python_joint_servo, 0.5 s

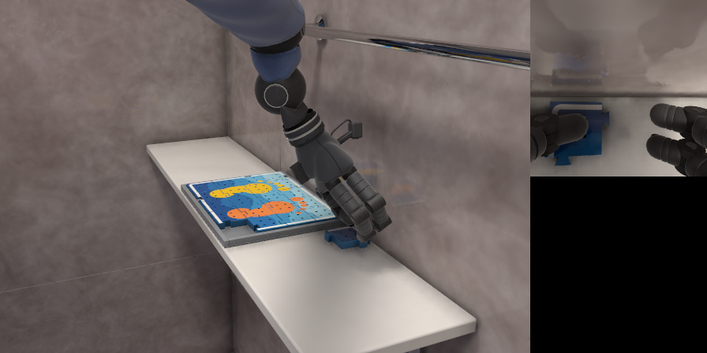R joints 110 52 -123 110 -62 -25 -123, 838 -407 43, 48 -18 -86, -9 -98 16, 53, tips 0 -39 163, 15 37 164, -15 37 163. Torso joints 580. Base. Camera 393 -1073 403, 36 87 -33, 92 -38 0
arm.servo_j([1.917, 0.908, -2.152, 1.920, -1.083, -0.431, -2.150])
arm.gripper.move(0.053)
arm.move_thumb(0.000, -0.039, 0.163)
arm.move_index(0.015, 0.037, 0.164)
arm.move_middle(-0.015, 0.037, 0.163)
torso.move(0.580)
base.move(0.000, 0.000, 0.000)

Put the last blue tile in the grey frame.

arm.servo_j([1.888, 0.907, -2.156, 1.920, -1.060, -0.458, -2.151])
arm.move_middle(-0.015, 0.036, 0.163)
